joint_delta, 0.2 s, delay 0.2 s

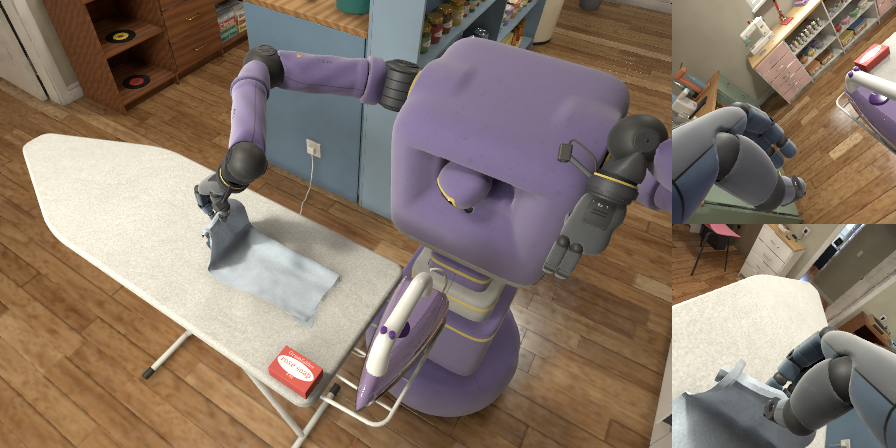R joints 120 54 -112 95 72 -107 125, 543 -431 991, 1 -1 -100, 1 -100 1, 0, tips 17 24 106, 26 38 106, 7 38 106. L joints 121 53 -70 131 88 -102 77, 412 201 1139, 0 0 -100, -100 0 0, 21, tips 17 -22 106, 26 -58 106, 7 -58 106. Torso joints 274. Camera 976 160 1713, -56 -37 -74, -55 83 0

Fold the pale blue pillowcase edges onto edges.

R546434455511572499563500t501504499i500498498m500500499 L505501493501501504501499t500500500
